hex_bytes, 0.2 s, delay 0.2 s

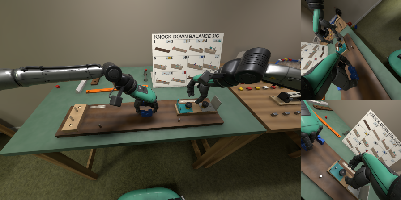R 189 315 324, -1 100 0, -28 0 96, 30, tips 15 24 124, 24 70 125, 7 69 125, -10 40 66, -21 39 59. L -10 371 290, 0 100 2, -100 1 -10, 28, tips 15 -17 124, 15 -75 125, 6 -45 63, -10 -43 56, -22 -42 51. Base. Head -5 38. Camera 436, 1 72 70, 100 -1 0

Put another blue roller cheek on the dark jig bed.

800800800800800800AF08008008008008008008008008008008008008008008007FE7FF8127FF8017E4DDE800800800800800800800800800800800800800800800800800800800800
